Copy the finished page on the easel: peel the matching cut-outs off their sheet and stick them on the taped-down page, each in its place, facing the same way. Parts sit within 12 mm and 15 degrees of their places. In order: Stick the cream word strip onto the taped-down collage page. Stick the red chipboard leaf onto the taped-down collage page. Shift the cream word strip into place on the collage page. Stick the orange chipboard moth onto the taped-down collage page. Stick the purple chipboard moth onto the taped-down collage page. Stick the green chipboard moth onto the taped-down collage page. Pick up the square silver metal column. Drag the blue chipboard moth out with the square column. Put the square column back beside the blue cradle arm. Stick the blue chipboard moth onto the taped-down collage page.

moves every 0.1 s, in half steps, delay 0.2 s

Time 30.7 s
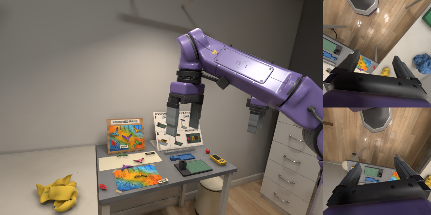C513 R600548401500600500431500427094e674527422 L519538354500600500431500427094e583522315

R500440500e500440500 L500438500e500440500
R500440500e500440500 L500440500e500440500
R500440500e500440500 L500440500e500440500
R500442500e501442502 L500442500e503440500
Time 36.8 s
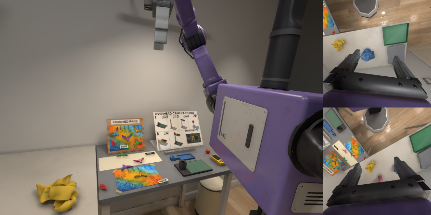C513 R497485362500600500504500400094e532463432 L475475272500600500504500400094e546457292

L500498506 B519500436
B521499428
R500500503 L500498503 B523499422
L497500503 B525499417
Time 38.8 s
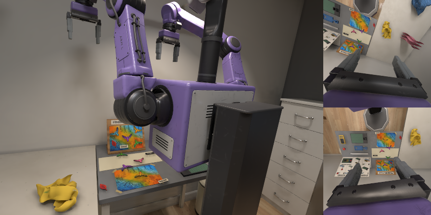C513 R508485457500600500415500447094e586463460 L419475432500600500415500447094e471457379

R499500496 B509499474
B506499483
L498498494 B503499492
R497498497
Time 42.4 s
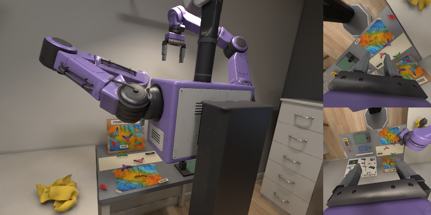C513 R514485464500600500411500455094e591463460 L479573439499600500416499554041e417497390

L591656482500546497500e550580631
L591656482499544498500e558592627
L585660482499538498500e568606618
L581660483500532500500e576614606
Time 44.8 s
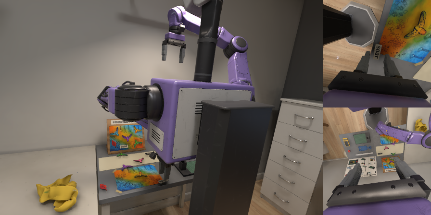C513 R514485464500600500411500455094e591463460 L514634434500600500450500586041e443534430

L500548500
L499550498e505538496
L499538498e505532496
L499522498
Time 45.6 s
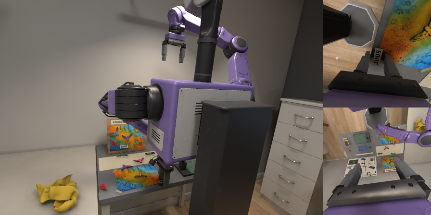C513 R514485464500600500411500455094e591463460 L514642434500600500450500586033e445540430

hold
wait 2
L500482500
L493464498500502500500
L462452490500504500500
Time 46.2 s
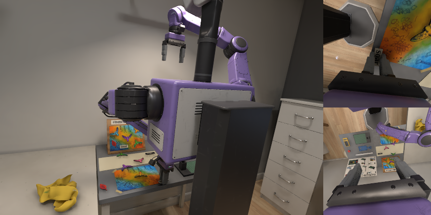C513 R514485464500600500411500455094e591463460 L514642434500600500450500586019e444540430

L424452479498508501500e429448461
L385466468498512501500e400448433
L360482460498514501500e387454410
L351500457500514500500e390462394
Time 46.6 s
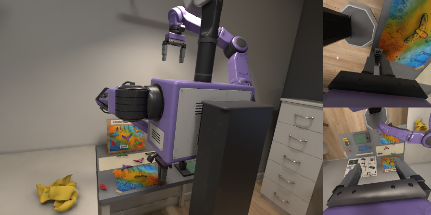C513 R514485465500600500411500455094e591463460 L508636432500600501452500588019e436533425

L357510457500514500500e401468390
L383514463500512500500e426476405
L413514473498510501500e452486430
L447510482
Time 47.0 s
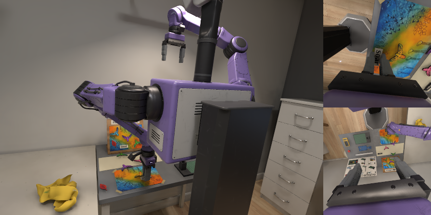C513 R514485464500600500411500455094e591463460 L486635426501600501459500591019e420528409

hold
hold
hold
L498500501
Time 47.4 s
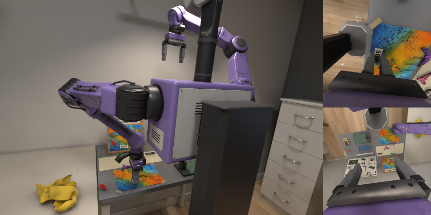C513 R514485464500600500411500455094e591463460 L478637423501600500462500592019e417527404

hold
L498502501
L500514500
L499526498
L499532498
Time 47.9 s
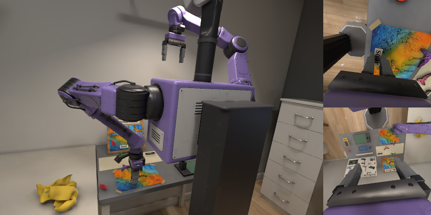C513 R514485464500600500411500455094e591463460 L477637423500600500462500592019e417527404

L500530500
L500524500
L500518500
L500514500
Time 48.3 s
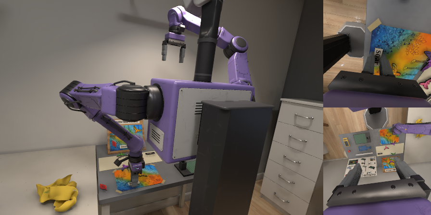C513 R514485464500600500411500455094e591463460 L477642423500600500462500592019e418530405

hold
hold
hold
L500508500
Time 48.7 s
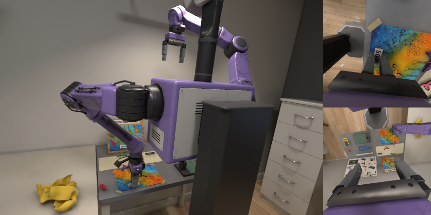C513 R514485464500600500411500455094e591463460 L477642423500600500462500592019e418530406

L500504500500498500515
L500504500500498500511
hold
hold
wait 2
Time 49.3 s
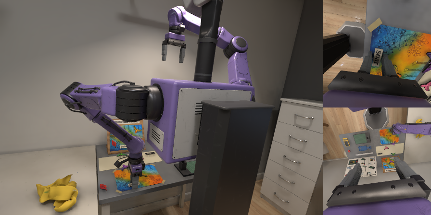C513 R514485464500600500411500455094e591463460 L477643423500600500461500592030e418531406

L498484501500502500500
L494466500500506500518
L469452495500526500500e480454462
L441450487500550500500
L411460480500574500500
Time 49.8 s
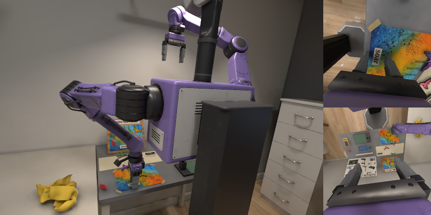C513 R514485465500600500411500455094e591463460 L476639423500600500464500593048e417527404

L392472477500590500500
L383484475500598500500
L380492475500600500500e479446412
L383500475500598500500
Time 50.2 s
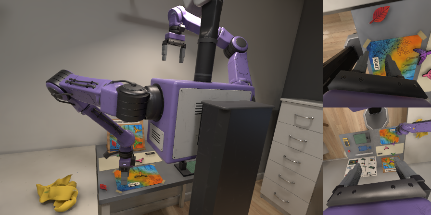C513 R514485464500600500411500455094e591463460 L462634420500600500505500600048e412517392

L390504477500592500500
L409506481498578501500
L430506487500560503500
L458504491
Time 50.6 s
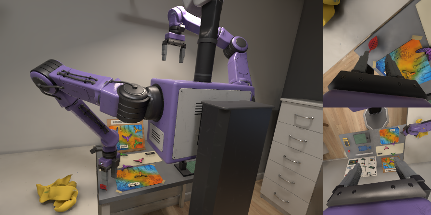C513 R514485464500600500411500455094e591463460 L445634416501600500551499586048e410510381

hold
L490502498500508500500
hold
hold
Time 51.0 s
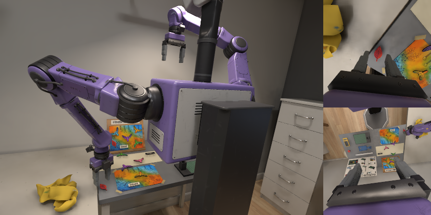C513 R514485464500600500411500455094e591463460 L439634415500600500564500577048e410509381

L500500500
hold
L503502500
L508514501498498501500
L514530501498496501500e496532517
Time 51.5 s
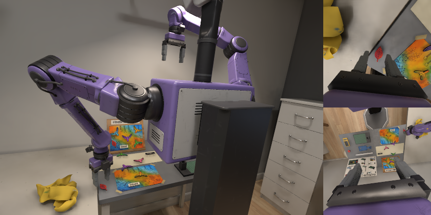C513 R514485464500600500411500455094e591463460 L439635415500600500565500576048e410509381

L516544500
L513548499
L508536501
hold
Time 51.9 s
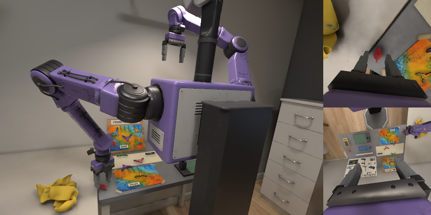C513 R514485464500600500411500455094e591463460 L441640415500600499564501577048e410514384

L503508500
L500502500501498502469
hold
hold
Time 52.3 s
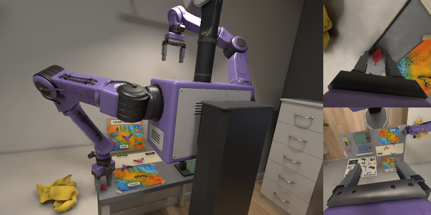C513 R514485464500600500411500455094e591463460 L442643415500600500563501577033e410516385

L500500500500500500500
hold
hold
hold
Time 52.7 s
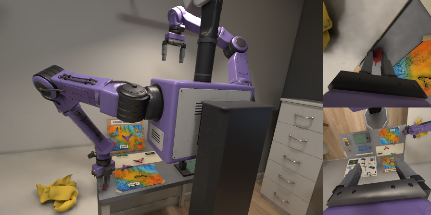C513 R514485464500600500411500455094e591463460 L441643415499600500563501578026e410516385

L500486500
L504470502
L526456509500502500500
L552454521e509476519
L580468531500504500500e514496546
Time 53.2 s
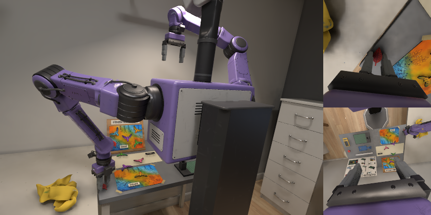C513 R514485464500600500411500455094e591463460 L442640416500600500563500578026e410514384

L594484538500504500500
L587500533
L569506528
L544506517
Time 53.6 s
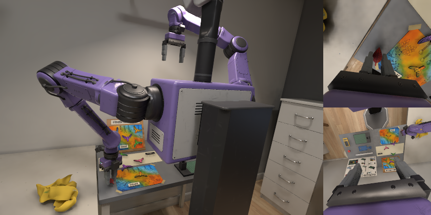C513 R514485464500600500411500455094e591463459 L453636420499600500564501577026e413514393

hold
hold
L503500500
hold
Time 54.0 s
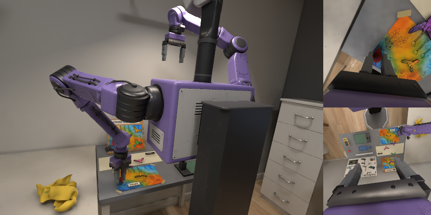C513 R514485464500600500411500455094e591463459 L460636423499600500565501576026e414515398

hold
L500514500500502500500
L502526499500504500500
L502534499
L502530499
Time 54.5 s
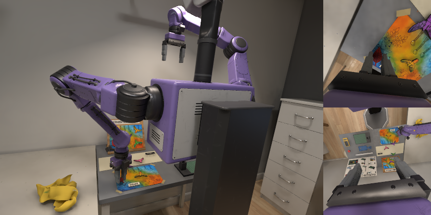C513 R514485464500600500411500455094e591463459 L460637423500600500565500576026e415517399

L500524500
L500518500
L500514500
hold
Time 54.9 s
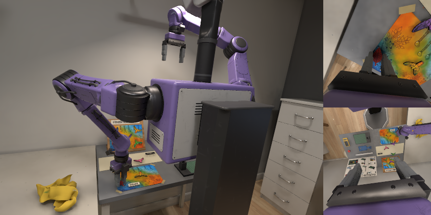C513 R514485464500600500411500455094e591463459 L460642423500600500566500575026e415520400

hold
hold
L500508500
L500504500499500498514
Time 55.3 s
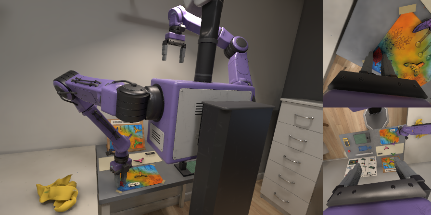C513 R514485464500600500411500455094e591463460 L460642423499600500566501575026e415520401

L500504500500500500511
L500500500500500500500
hold
hold
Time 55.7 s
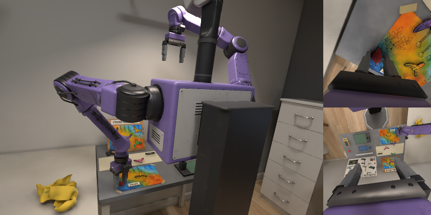C513 R514485464500600500411500455094e591463459 L460643423500600500566500575037e415520401

hold
hold
L500498500
L500496500500500500480
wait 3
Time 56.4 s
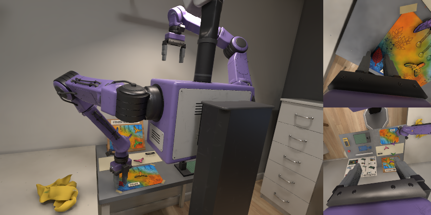C513 R514485464500600500411500455094e591463459 L460642423499600500566500575026e415520401

L499498498
hold
hold
L500500500
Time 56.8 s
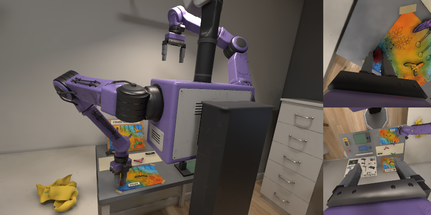C513 R514485464500600500411500455094e591463459 L460642422499600500566500575026e415520400

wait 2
L507492502500498500500e499498498
L512484505e499492498
L519474507500496500500e501488502
L521474509e504488505
L517488507
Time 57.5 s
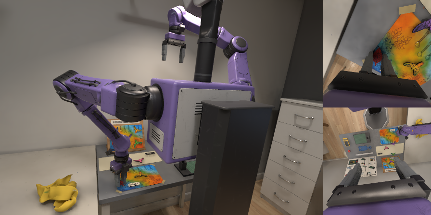C513 R514485464500600500410500455094e591463460 L461641423499600500565500576026e415519400

L510508505500498500500
L504520502
L501524502
L500522500
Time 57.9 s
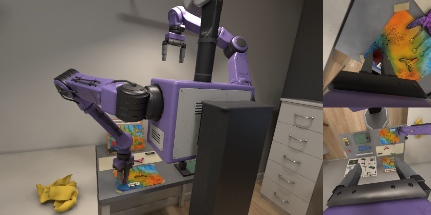C513 R514485464500600500411500455094e591463460 L463639424499600500564501576026e416519402

L500518500
L500514500
hold
hold
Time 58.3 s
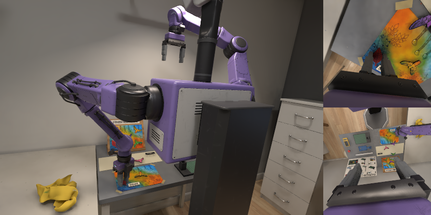C513 R514485464500600500411500455094e591463460 L463642424500600500564500577026e416521403

hold
L500504500
L500502500500500500515
L500500500500500500511
hold
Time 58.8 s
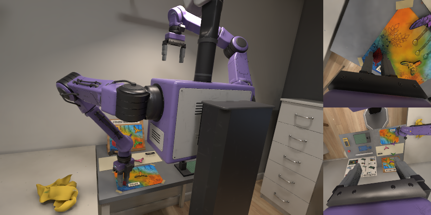C513 R514485464500600500411500455094e591463460 L463642424499600500564501577026e416521403

hold
hold
hold
L500482500
L501466502500494500504
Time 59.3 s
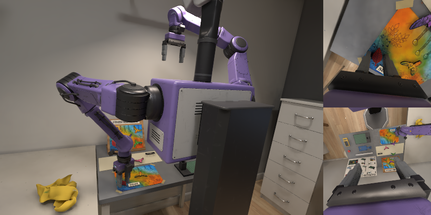C513 R514485464500600500411500455094e591463460 L463642424499600500564500577037e416521403

L511458501500474500500
L523460499500450500500e494490484
L536472498500426500500
L543480497500410500500
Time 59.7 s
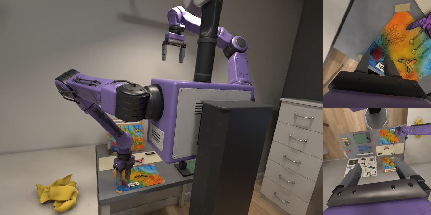C513 R514485464500600500411500455094e591463460 L464637424500600500556500583041e416518401

L546488498500402500500
L546492498500400500500e500530506
L546492498500402500500
L543492497502408499500
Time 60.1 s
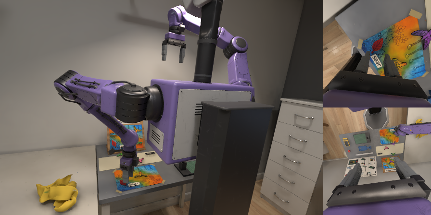C513 R514485464500600500411500455094e591463459 L471635424499600500512500599041e416521402

L536494498502424499500
L526496499500442500500
L516498500500464500500
hold
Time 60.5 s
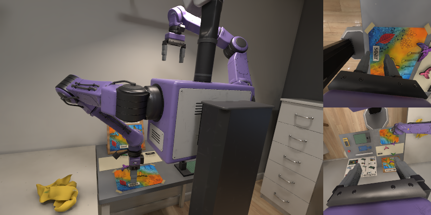C513 R514485464500600500411500455094e591463460 L477634423500600500469500595041e416524403

hold
hold
hold
hold
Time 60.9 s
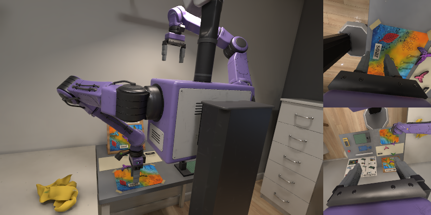C513 R514485464500600500411500455094e591463460 L478634423500600500461500592041e416525403

L500516500500502500500
L499532498
L499548498e507540508
L499552498500502500500
L498538501
L500522500
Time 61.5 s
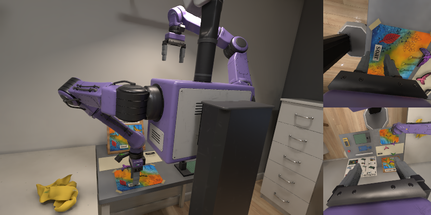C513 R514485464500600500411500455094e591463460 L477638423500600500462500592041e417529405

L500508500
L500502500500500500469
hold
hold
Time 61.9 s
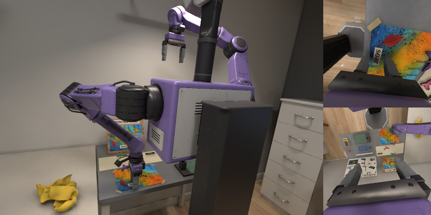C513 R514485464500600500411500455094e591463460 L477642423500600500462500593041e418531405

L500500500
hold
hold
hold
hold
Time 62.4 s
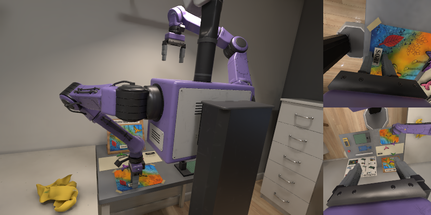C513 R514485464500600500411500455094e591463460 L477642423500600499462500593019e418531405

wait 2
L500484500
L503468500
L515464505500498500500
L525470510500496500500
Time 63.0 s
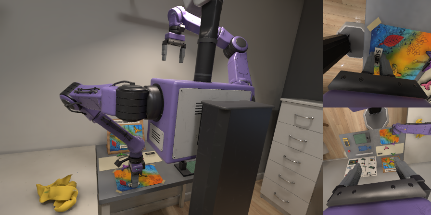C513 R514485464500600500411500455094e591463460 L477641423500600500462500593019e417530405

L525484510
hold
L508496503
hold
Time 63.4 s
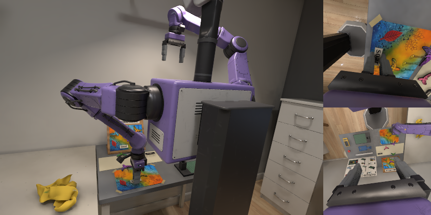C513 R514485464500600500411500455094e591463460 L480637425500600500461500592019e419528407

hold
hold
L500514500
L499526498501502502500
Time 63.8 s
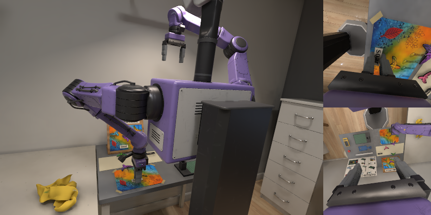C513 R514485464500600500411500455094e591463460 L481637425500600500460500592019e419528407

L499532498
L499530498e504528502
L500524500
L502520499
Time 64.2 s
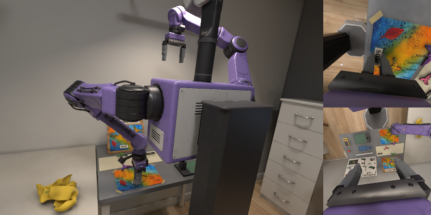C513 R514485464500600500411500455094e591463460 L481640425499600500461500592019e420530408

L500514500
L500510500
hold
hold
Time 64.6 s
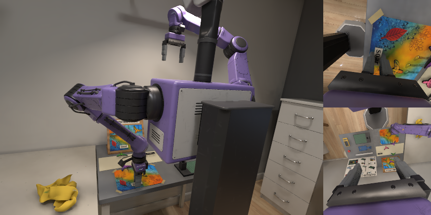C513 R514485464500600500411500455094e591463460 L481642425499600500461499592019e420532408

L500508500
L500504500499502498514
L500504500499502498511
hold
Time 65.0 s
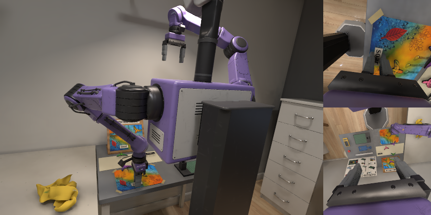C513 R514485464500600500411500455094e591463460 L481642425499600500461499592033e420532408

L502500499500500500500
hold
hold
hold
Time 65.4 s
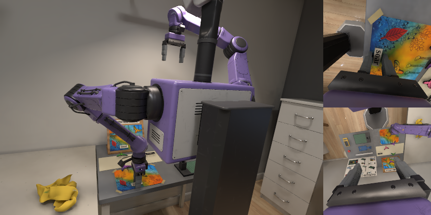C513 R514485464500600500411500455094e591463460 L481643425500600500462500592030e420532408

hold
L500484500
L500470506500502500530
L501452528500506500500
L504446557500512500500
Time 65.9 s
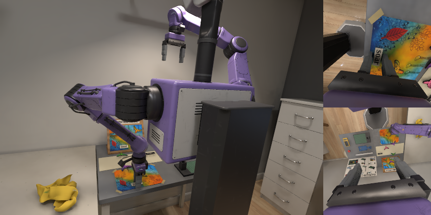C513 R514485464500600500411500455094e591463460 L481641425500600500462500592048e420531408

L508456586500518500500e521464530
L510470603500522500500
L509486596500520500500
L506494577500516500500
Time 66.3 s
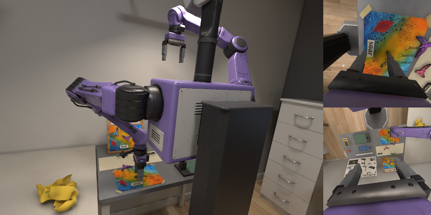C513 R514485464500600500411500455094e591463460 L482634435499600500469500595060e422525412

L505498549502510499500
hold
hold
hold
